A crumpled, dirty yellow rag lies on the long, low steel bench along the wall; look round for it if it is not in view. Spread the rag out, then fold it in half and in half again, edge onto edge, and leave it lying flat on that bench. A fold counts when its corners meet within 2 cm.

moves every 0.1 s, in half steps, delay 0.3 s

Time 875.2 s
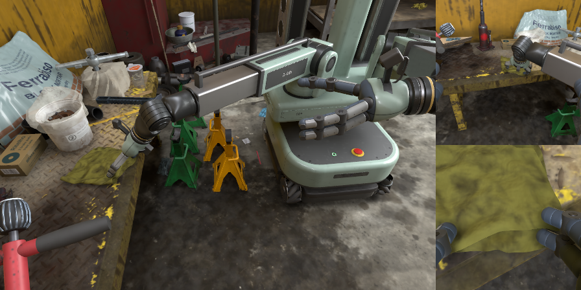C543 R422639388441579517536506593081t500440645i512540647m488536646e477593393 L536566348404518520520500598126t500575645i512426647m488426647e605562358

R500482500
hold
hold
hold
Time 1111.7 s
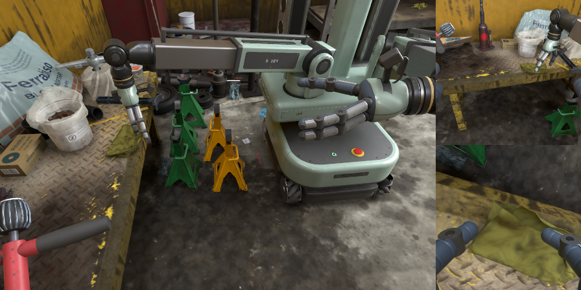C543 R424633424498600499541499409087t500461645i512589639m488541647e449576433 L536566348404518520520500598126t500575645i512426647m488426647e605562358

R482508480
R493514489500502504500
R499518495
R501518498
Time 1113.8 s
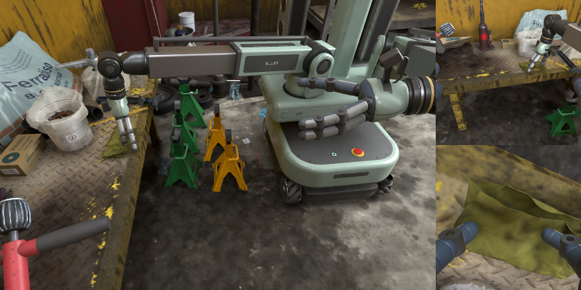C543 R413639419489599494549500413087t500461645i512589639m488541646e443582430 L536566348404518520520500598126t500575645i512426647m488426647e605562358

hold
hold
hold
hold
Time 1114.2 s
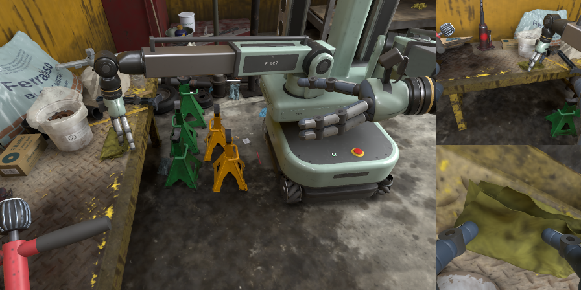C543 R410639418488599493556500417087t500461645i512589639m488541646e440582430 L536566348404518520520500598126t500575645i512426647m488426647e605562358

R500494500
R500486500
R500480500
R503476499
R509478493498510499500
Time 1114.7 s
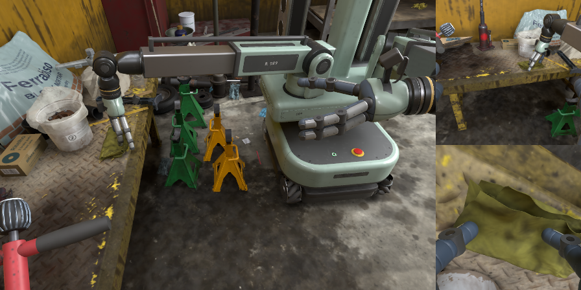C543 R409639418489599492557500418087t500461645i512589639m488541646e440582430 L536566348404518520520500598126t500575645i512426647m488426647e605562358

R514480485499522497500
R519482479499530495500
R520482477499534495500
R521482475496534495500
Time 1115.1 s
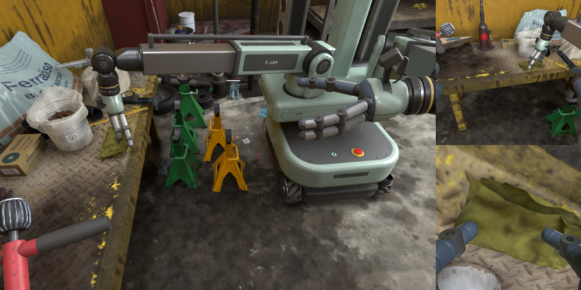C543 R410636418489599492555500416087t500461645i512589639m488541646e440579430 L536566348404518520520500598126t500575645i512426647m488426647e605562358

R521482475496534495500
R521482475497534494500
R521482475497534494500
R521482475497534494500
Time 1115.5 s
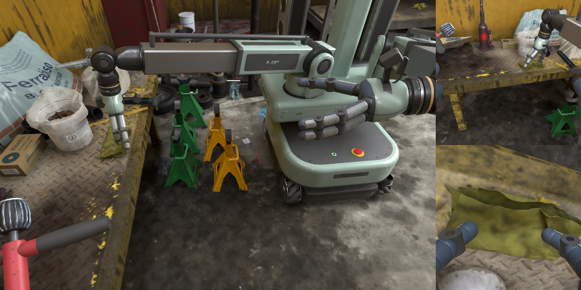C543 R413633414490599493538497407087t500461645i512589639m488541646e442577427 L536566348404518520520500598126t500575645i512426647m488426647e605562358

R520484477496532495500
R514488485498522496500
hold
hold
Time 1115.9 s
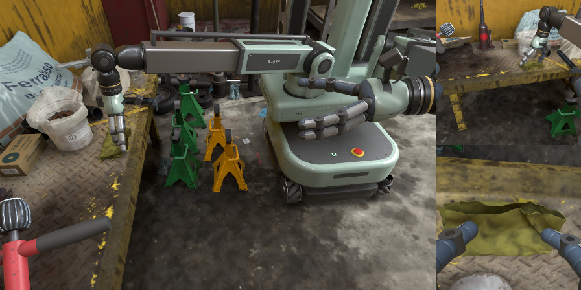C543 R416631410493599493518494402087t500461645i512589639m488541646e444575423 L536566348404518520520500598126t500575645i512426647m488426647e605562358

R503496499500502500500
hold
hold
hold
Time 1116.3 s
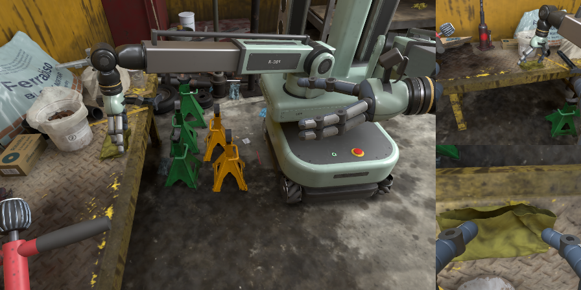C543 R417630409493600493511493401087t500461645i512589639m488541646e445574422 L536566348404518520520500598126t500575645i512426647m488426647e605562358

Rt500491500m500508500
hold
Rt500492500m500508500
Rm500508499
Rm500506500
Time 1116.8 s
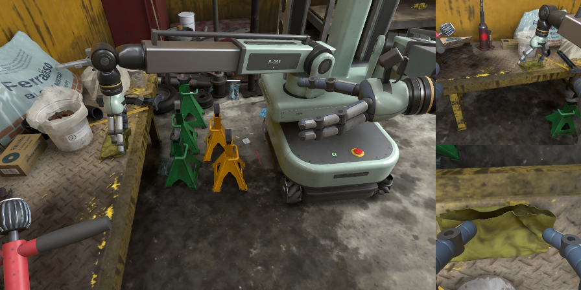C543 R418630409493600493511493401092t500457645i512589639m488544647e445574422 L536566348404518520520500598126t500575645i512426647m488426647e605562358

Rm500505500
Rt500501500m500503501
Rm500503500
Rt500502499m500503500
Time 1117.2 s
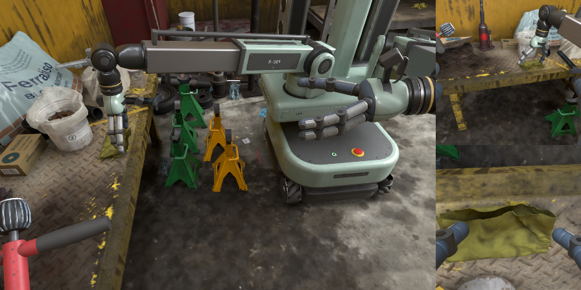C543 R418630409493599493511493401102t500452645i512589639m488553646e445574422 L536566348404518520520500598126t500575645i512426647m488426647e605562358

Rm500504500
hold
Rt500501500m500503500
Rm500503500
Rm500503500
hold
Rm500503500
hold
Rm500503500
Rm500503500
hold
Rm500503500
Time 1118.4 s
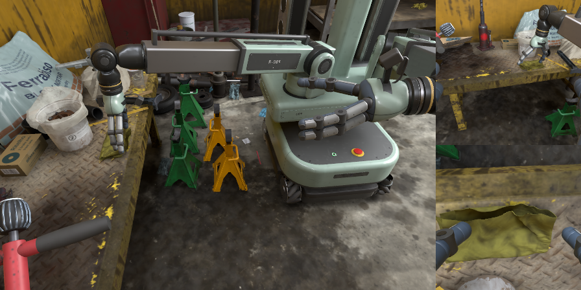C543 R418630409493600493511493401105t500455644i512589639m488564647e445574422 L536566348404518520520500598126t500575645i512426647m488426647e605562358

Rm500503500
hold
Rm500502500
hold
Rt500501500
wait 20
R500506500497502501500
R498516499496506500500
R496524500496508500500
R496526500496508500500
R498522499495506501500
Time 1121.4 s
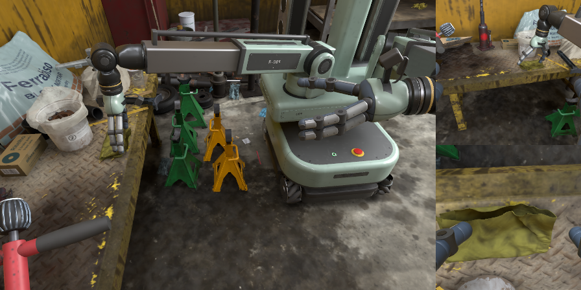C543 R418630408493599492510493401107t500456644i512589639m488569647e445574422 L536566348404518520520500598126t500575645i512426647m488426647e605562358

R500516500
R502512501496502500500
R502512501496500500500
R502512501
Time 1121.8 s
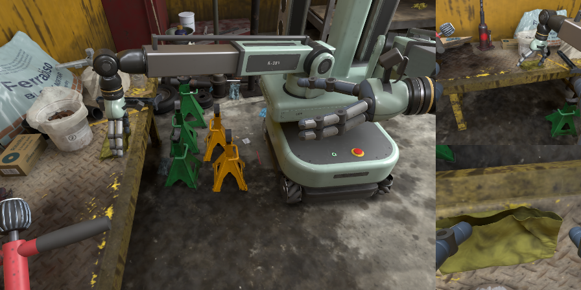C543 R417635408493599490506490401107t500456644i512589639m488569647e444578423 L536566348404518520520500598126t500575645i512426647m488426647e605562358

R502510501497500501500
hold
R501502498
hold
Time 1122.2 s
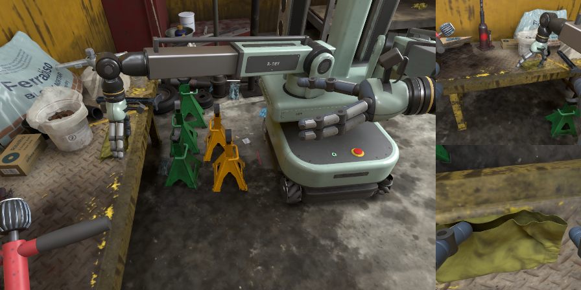C543 R417637408493599488505488401107t500456644i512589639m488569647e445581425 L536566348404518520520500598126t500575645i512426647m488426647e605562358

hold
R501500498m500496501
hold
hold
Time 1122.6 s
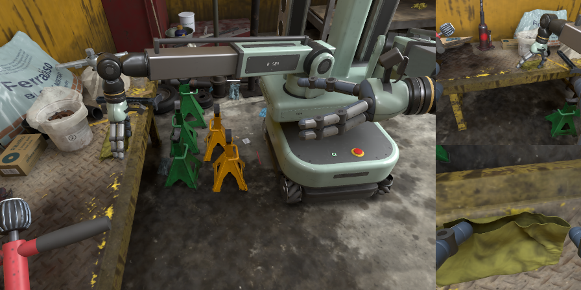C543 R417638409492599487505488401106t500456644i512589639m488569647e445581425 L536566348404518520520500598126t500575645i512426647m488426647e605562358

Rm500498500
Rm500498500
Rm500498500
Rm500498500
Rm500498500
Rm500498500
Rm500498500
Rm500498500
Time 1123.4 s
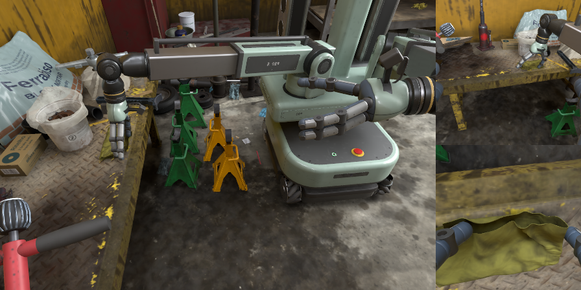C543 R417638408493599487505488401103t500456644i512589639m488562648e445581425 L536566348404518520520500598126t500575645i512426647m488426647e605562358

Rm500498500
Rm500498500
Rm500498500
Rt500499500m500498500
Rm500498500
Rm500498500
hold
Rm500498499
hold
Rm500498499
Rm500497500
Rm500497500
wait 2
R501502498503500499500
R501504498507500500500
R501506498512500500500
R501506498512500500500
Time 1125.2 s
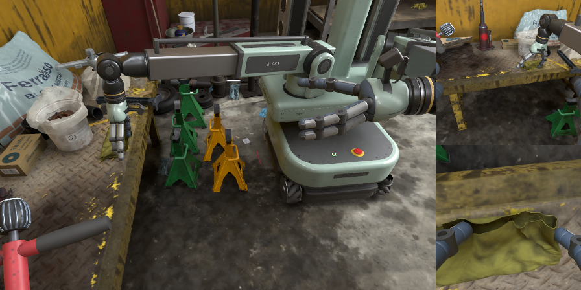C543 R417638408493599487505488401098t500456644i512589639m488553647e445581425 L536566348404518520520500598126t500575645i512426647m488426647e605562358

R501506498513500498500
R501506498513500498500
hold
R501502498504500500500
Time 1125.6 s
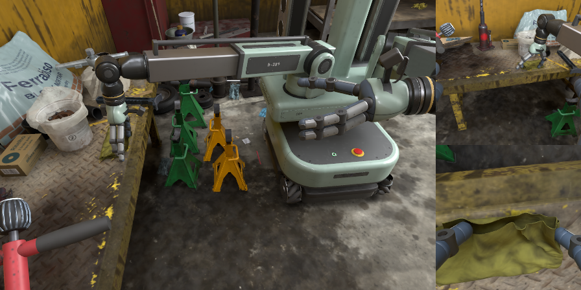C543 R417639408493599493505493400098t500456644i512589639m488553647e445581422 L536566348404518520520500598126t500575645i512426647m488426647e605562358

hold
hold
Rt500498501
hold
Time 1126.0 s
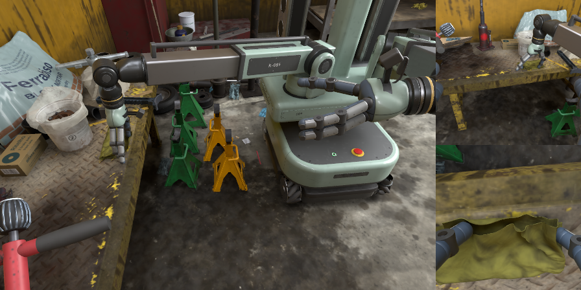C543 R417639408493600498505499400098t500456644i512589639m488553647e444582419 L536566348404518520520500598126t500575645i512426647m488426647e605562358

R502500501500500500500
R502500501503500499500
hold
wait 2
Rt500491501
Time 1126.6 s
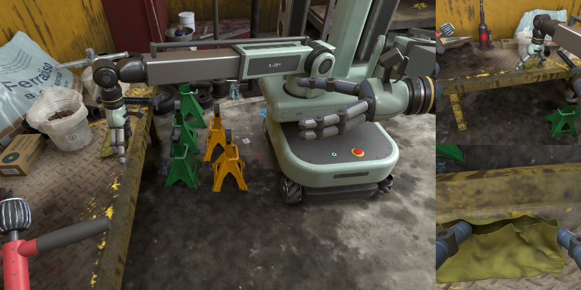C543 R417639408493600499505500400099t500455644i512589639m488553647e444582418 L536566348404518520520500598126t500575645i512426647m488426647e605562358

hold
Rt500491501
R500502500t500492500
Rt500493500
Rt500493500
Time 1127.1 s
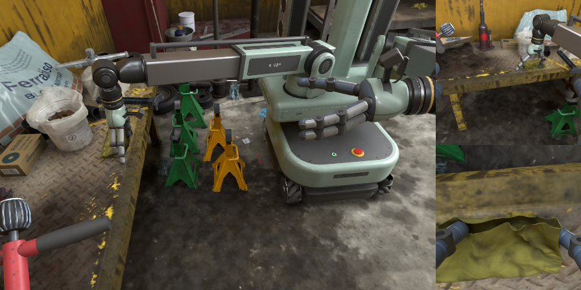C543 R417639408493600500505500400105t500449645i512589639m488553647e444582418 L536566348404518520520500598126t500575645i512426647m488426647e605562358

Rt500494500
Rm500499500
hold
hold
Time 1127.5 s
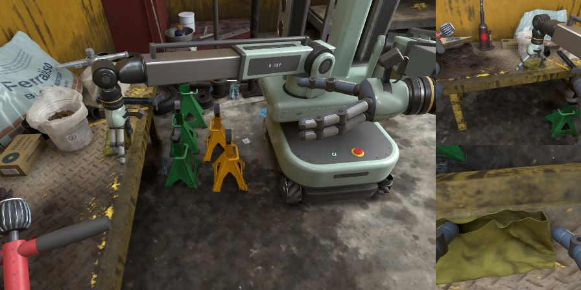C543 R417639408493600500505501400113t500440645i512589639m488553647e444582418 L536566348404518520520500598126t500575645i512426647m488426647e605562358

R502496501
R502490501t500501500
R500486500
R501480503
R500476512t500501500
R501470522m500501500
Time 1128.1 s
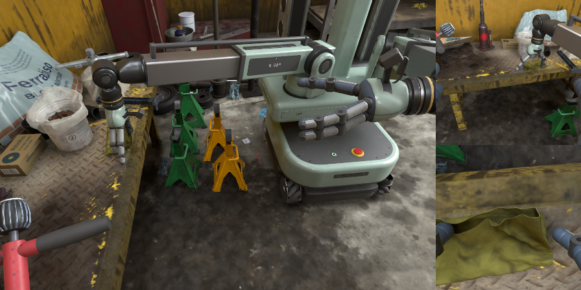C543 R417639408494600500505500400117t500436645i512589639m488552647e444582418 L536566348404518520520500598126t500575645i512426647m488426647e605562358

R502466529
R503466530
R503474523
hold
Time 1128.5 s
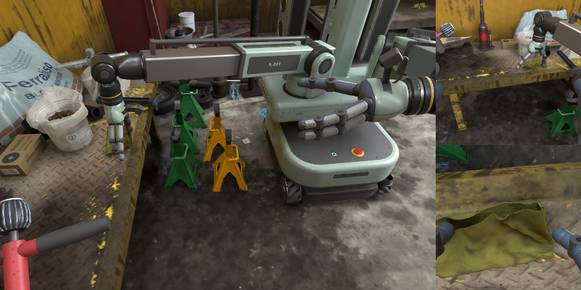C543 R417636410494600500505500400116t500438645i512589639m488552647e444579419 L536566348404518520520500598126t500575645i512426647m488426647e605562358

hold
hold
hold
Rt500508502m500505500
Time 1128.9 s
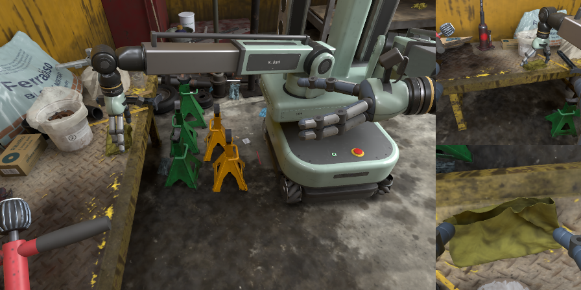C543 R417632414494600500505500400116t500438645i512589639m488553647e444575423 L536566348404518520520500598126t500575645i512426647m488426647e605562358

hold
Rm500505500
Rm500504500
Rt500502500m500504500
Rm500504500
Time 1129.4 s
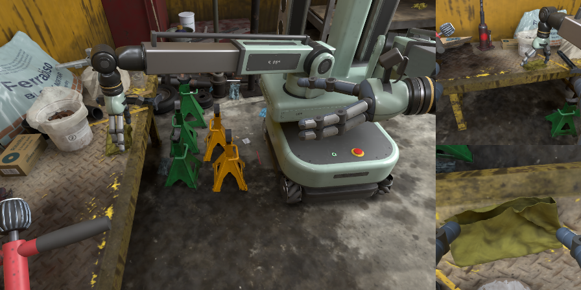C543 R417632414494600500505500400112t500444647i512589639m488557647e444575423 L536566348404518520520500598126t500575645i512426647m488426647e605562358

Rm500504500
Rt500501500m500503500
Rt500501500
hold
Rt500501500m500501500
hold
hold
Rt500501500
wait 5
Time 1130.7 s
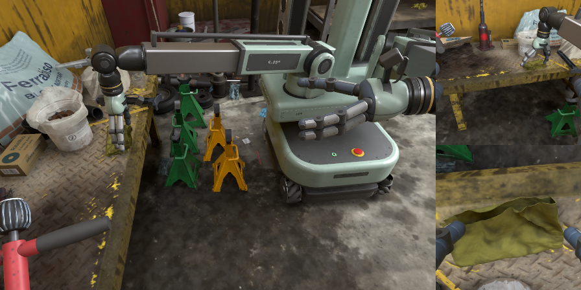C543 R417632414494600500505500400110t500449647i512589639m488564647e444575423 L536566348404518520520500598126t500575645i512426647m488426647e605562358

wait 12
Rt500502500
Rt500503500
hold
Rt500503500
hold
hold
Rt500502500
hold
hold
hold
hold
hold
hold
Rt500501500
hold
hold
Rt500501500
Rt500501499
hold
hold
R502502501498494499500t500502500
R502504504495486497500t500502500
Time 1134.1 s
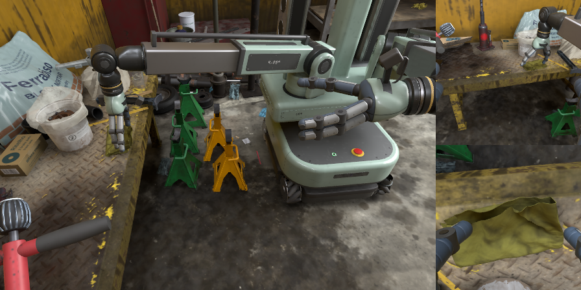C543 R417632414494600500505500400104t500455646i512589639m488564647e444575423 L536566348404518520520500598126t500575645i512426647m488426647e605562358

R502508508493480496500
R502508508494480494500t500501499
R502510504498484496500t500501499
R502508501501492498500t500501499
R501508498504496500500t500502500
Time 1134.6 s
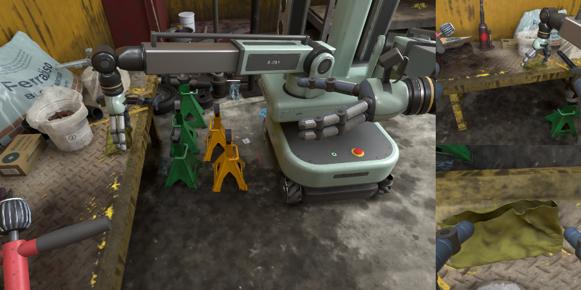C543 R417633414495600498511498401102t500457646i512589639m488564647e444576424 L536566348404518520520500598126t500575645i512426647m488426647e605562358

R501508498507500500500t500502500
R501506503t500502499
R500504507
R499502509t500502499
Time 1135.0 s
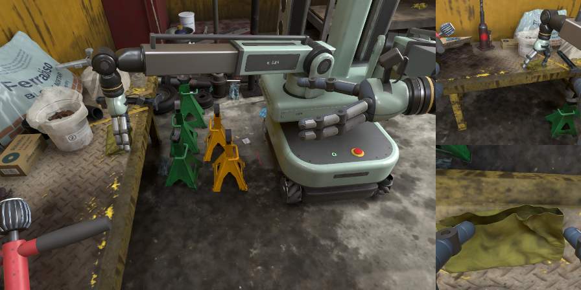C543 R417635415497600497518498402101t500459645i512589639m488564647e443578425 L536566348404518520520500598126t500575645i512426647m488426647e605562358

R499500509t500502499
R500502507t500503499
R502506504
R502508501
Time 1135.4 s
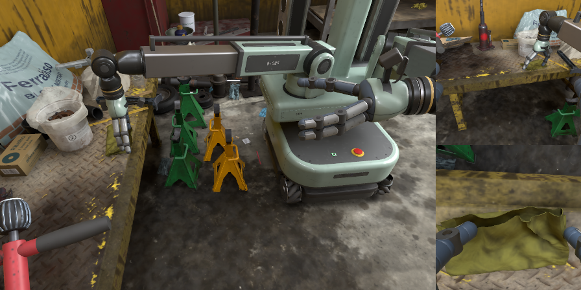C543 R417636416497600499518500402099t500461644i512589639m488564647e442579425 L536566348404518520520500598126t500575645i512426647m488426647e605562358

R502508501
R500508500
R500508500
hold
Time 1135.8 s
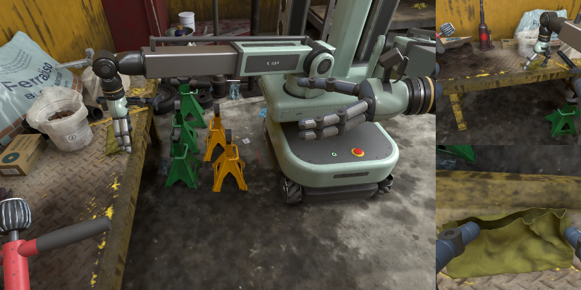C543 R417637417497600499518500402096t500463643i512589639m488564647e442580425 L536566348404518520520500598126t500575645i512426647m488426647e605562358

hold
R503498499
R503498499502500501500
hold
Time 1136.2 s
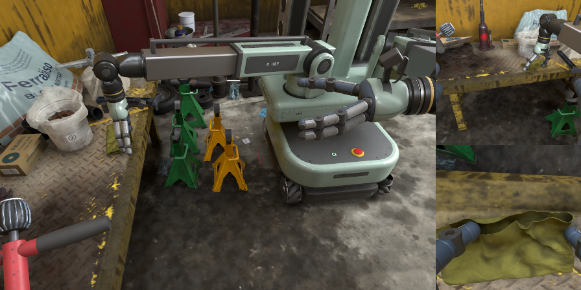C543 R417639417497600499518500402096t500464643i512589639m488564647e442582425 L536566348404518520520500598126t500575645i512426647m488426647e605562358

hold
hold
R500496500496500500500
R501496503491500499500
R501494503487500499500
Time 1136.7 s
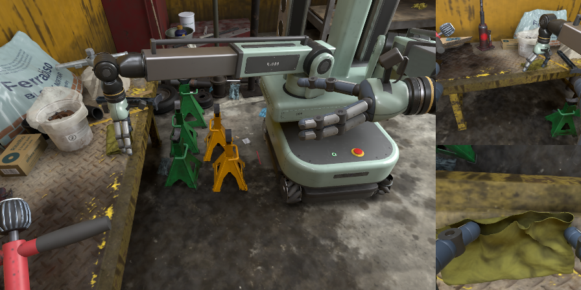C543 R417639417497600500518500402096t500464643i512589639m488564647e443582425 L536566348404518520520500598126t500575645i512426647m488426647e605562358

R501494503484500500500
R501494503484500500500
R501494503484500500500
hold
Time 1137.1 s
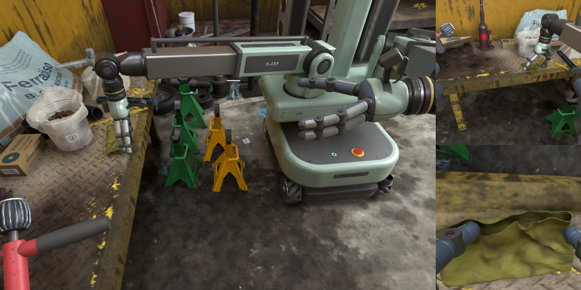C543 R417639417497600495518495402096t500464643i512589639m488564647e443582427 L536566348404518520520500598126t500575645i512426647m488426647e605562358

hold
R500498500
hold
hold
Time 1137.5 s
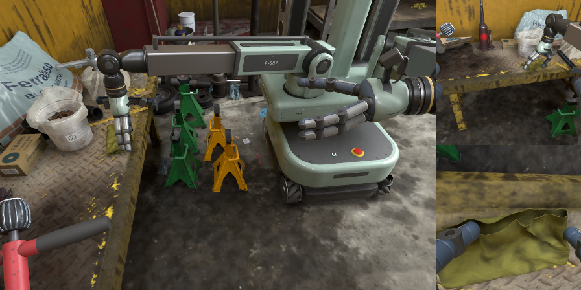C543 R417638417498599487518488402096t500464643i512589639m488564647e443581432 L536566348404518520520500598126t500575645i512426647m488426647e605562358

hold
Rm500497500
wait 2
Rm500497500
Rm500497500
Rm500497500
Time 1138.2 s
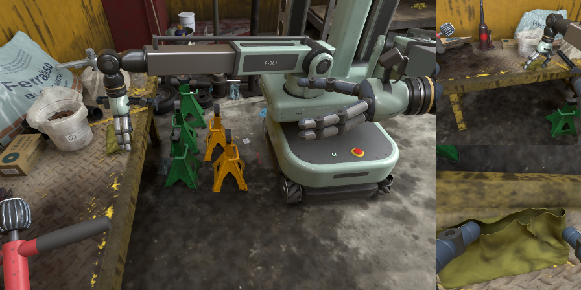C543 R417638417498599487518487402095t500464643i512589639m488562647e442581432 L536566348404518520520500598126t500575645i512426647m488426647e605562358

hold
Rt500499501
Rm500499500
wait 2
R501500498503498499500
R501502498507498500500
R501502498511498502500
R501502498512500503500
R501502498513500501500
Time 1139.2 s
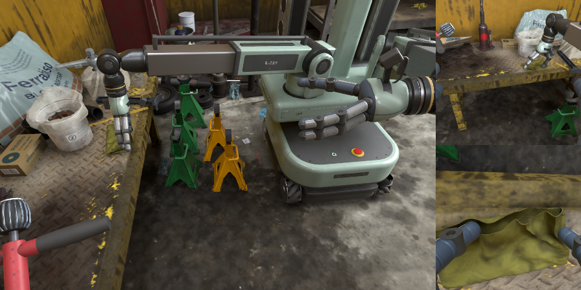C543 R417638417498599487518488402093t500464644i512589639m488558647e442581432 L536566348404518520520500598126t500575645i512426647m488426647e605562358

R501502498513500501500
R501502498513498501500
R501502498511498502500
R501502498509500501500
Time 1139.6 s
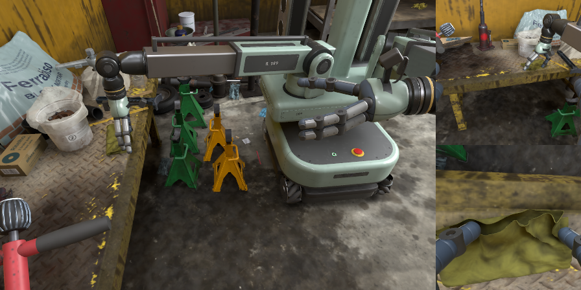C543 R417639417497600494518494402093t500464644i512589639m488558647e443581428 L536566348404518520520500598126t500575645i512426647m488426647e605562358

R503500499504500500500
Rt500499500
hold
hold
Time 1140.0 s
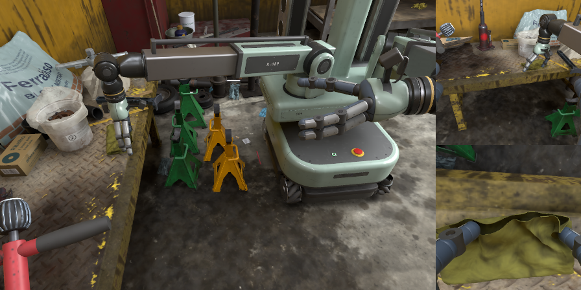C543 R417639417497600500519501402093t500463644i512589639m488558646e443582425 L536566348404518520520500598126t500575645i512426647m488426647e605562358

R500502500500500500500
R500504500
hold
R503504499500500500500
hold
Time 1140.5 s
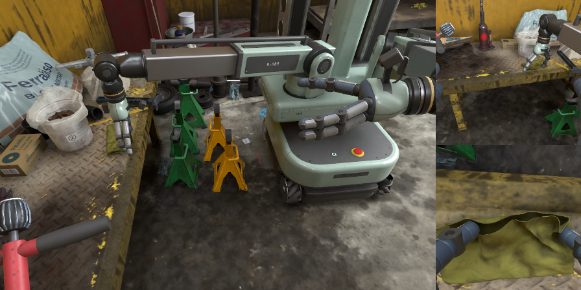C543 R417639417497600500519501402094t500463644i512589639m488558646e443582425 L536566348404518520520500598126t500575645i512426647m488426647e605562358

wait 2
Rt500487501
hold
R500502500
hold
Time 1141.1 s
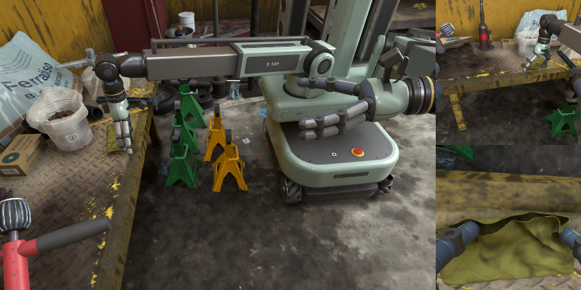C543 R417639417496600499519500402094t500463644i512589639m488558646e443582425 L536566348404518520520500598126t500575645i512426647m488426647e605562358

hold
hold
Rt500497500
Rt500498500
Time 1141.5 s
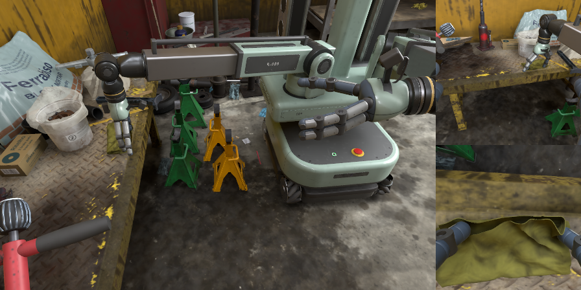C543 R417639416496600499519500402103t500453645i512589639m488557646e443582425 L536566348404518520520500598126t500575645i512426647m488426647e605562358

hold
hold
Rt500491500
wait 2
Rt500493500
hold
Rt500494501
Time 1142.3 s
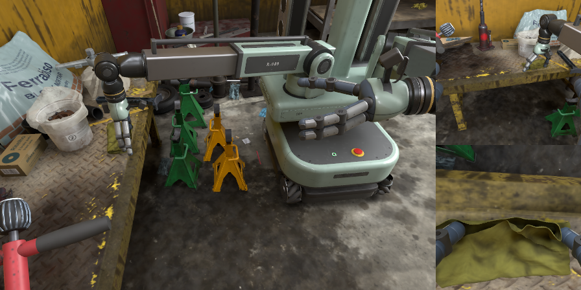C543 R417639416497600499519500402109t500447645i512589639m488558646e443582425 L536566348404518520520500598126t500575645i512426647m488426647e605562358

Rt500494500
hold
Rt500497500
Rt500499500
